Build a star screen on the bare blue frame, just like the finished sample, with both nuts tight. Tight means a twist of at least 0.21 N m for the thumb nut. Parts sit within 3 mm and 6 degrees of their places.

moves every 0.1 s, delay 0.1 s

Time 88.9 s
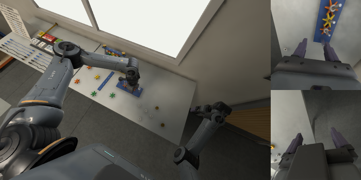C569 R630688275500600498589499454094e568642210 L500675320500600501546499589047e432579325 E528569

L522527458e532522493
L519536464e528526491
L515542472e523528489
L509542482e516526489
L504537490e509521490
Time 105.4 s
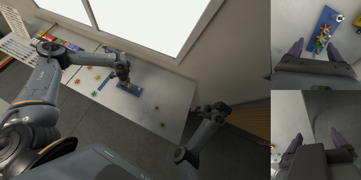C569 R630688275500600498589499454094e567642210 L480677333501600500520499598075e413577323 E528569

L453507495500482500500
L453510494500482500500e462498482
L455513494500483500500e464497481
L455515494499483500500
L455516494499482500500
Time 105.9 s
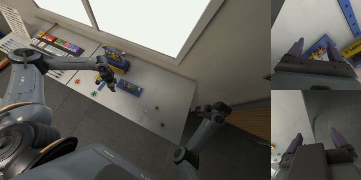C569 R630688275500600498589499454094e567642210 L454681331501600501486499599075e391577314 E528569

L455515496500482500500
L456515496500483500500
L457516495500482500500
L457517495500482500500
L456518495500483500500
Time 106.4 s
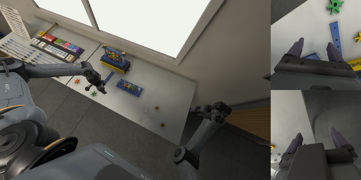C569 R630688275500600498589499454094e567642210 L429690329501600500453500588075e375576302 E528569

L456518495500483500500
L458518496500482500500
L463518496500484500500
L469518497500487500500
L480514498500491500500
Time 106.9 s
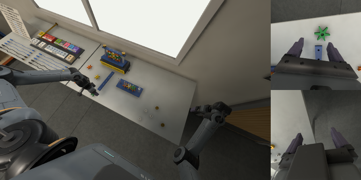C569 R630688275500600498589499454094e568642210 L406700326500600500427500568075e368575293 E528569

L490509499
L497504500
hold
hold
L501506499
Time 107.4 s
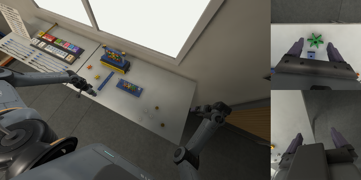C569 R630688275500600498589499454094e567642210 L400705326500600500422500562075e367576293 E528569

L502512499500501501488
L502513499
L501511500
L500507500
hold
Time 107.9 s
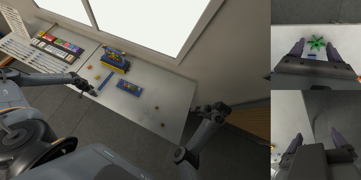C569 R630688275500600498589499454094e567642210 L401710326500600500422500563063e370579295 E528569

hold
L500499500501500500490
hold
hold
hold
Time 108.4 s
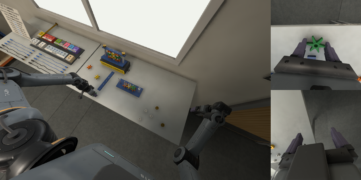C569 R630688275500600498589499454094e567642210 L401710325500600501422499563057e370579295 E528569

L502493501
L505485502499501499500
L512479504499507499500
L521476505500514500500
L529475508500517500500
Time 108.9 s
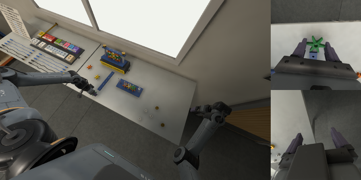C569 R630688275500600498589499454094e567642210 L404705326501600500425500566057e368577294 E528569

L532478510500518500500e509496512
L534480510500518500500
L536481510500518500500
L536483509500517501500
L538483510500517500500
